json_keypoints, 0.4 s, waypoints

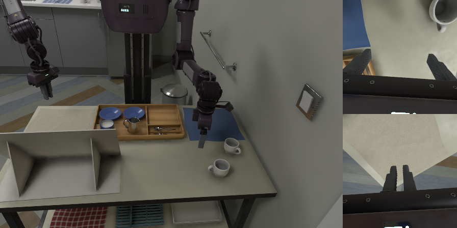R 286 -377 163, 0 0 -100, 87 -49 0, 11. L 500 267 119, -1 -1 -100, 99 -16 -1, 110. Base. Camera 1239 42 758, -81 11 -58, 8 99 7
{"right": {"points": [286.0, -377.2, 283.4, 272.5, -369.4, 163.4, 299.9, -384.7, 163.4]}, "left": {"points": [500.4, 268.1, 239.2, 563.8, 256.8, 118.8, 435.5, 277.7, 119.5]}, "base": [0.0, 0.0, 0.000]}

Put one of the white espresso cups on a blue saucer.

{"right": {"points": [286.1, -377.0, 283.4, 272.5, -369.1, 163.4, 299.9, -384.5, 163.4]}, "left": {"points": [604.1, 344.6, 217.7, 668.8, 345.2, 97.5, 538.8, 344.3, 97.9]}, "base": [0.0, -0.1, 0.000]}
